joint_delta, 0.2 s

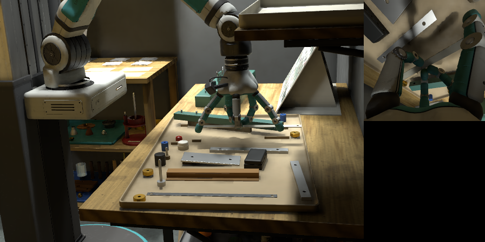R joints 16 29 99 -2 50 -106, 598 -158 48, 3 -4 -100, -3 100 -4, 13, tips 0 -15 133, 101 -33 138, 8 12 132, -8 12 132, -101 -33 138. Torso joints 513. Base. Camera 761 -1383 438, -24 93 -29, 97 23 -6

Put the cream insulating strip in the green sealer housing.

R499490504501502500496t500503498i501500500m501498499r500499499l499500500 B500500500
